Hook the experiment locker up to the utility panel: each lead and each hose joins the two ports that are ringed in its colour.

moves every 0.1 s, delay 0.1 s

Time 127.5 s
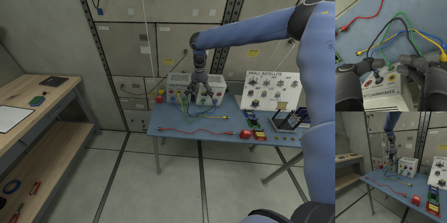C545 R557647440512599495418512555028t500474659i515525660m485524660e608522367

R548511481501518502500e549511477
R547513482501518502500e547513476
R547516483502518501500e544515476
R546520483502518501500e541517476
R544525484502518501500e539522476
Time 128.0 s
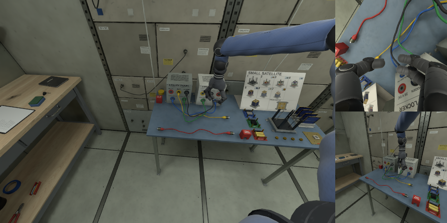C545 R583654432506600495441508580028t500474659i515525660m485524660e634528354

R541529485502518501500e536528477
R538533487503518501500e532528478
R531535490503518501500e524526483
R524536492503519500500e517524488
R515534494503518500500e511520492
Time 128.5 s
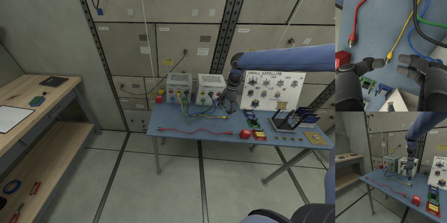C545 R603671426503600497472503596028t500474659i515525660m485524660e651541343

R508529496503518500500
R503521498503518500500
R501514499503516500500
R500507499502510500500
hold
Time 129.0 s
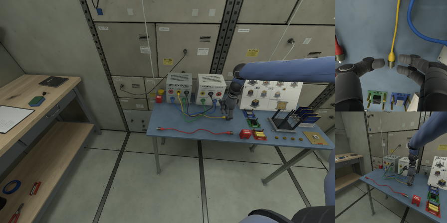C545 R607683425502600501503499600028t500474659i515525660m485524660e655549341

hold
hold
R499501499
R497506500500498500500
R496512501500497500500
R497514500
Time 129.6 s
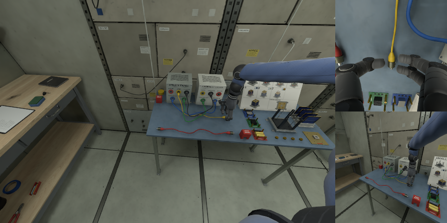C545 R607684425502600501503499600028t500474659i515525660m485524660e655550341

R499512499
R499508499
R499506499
hold
hold
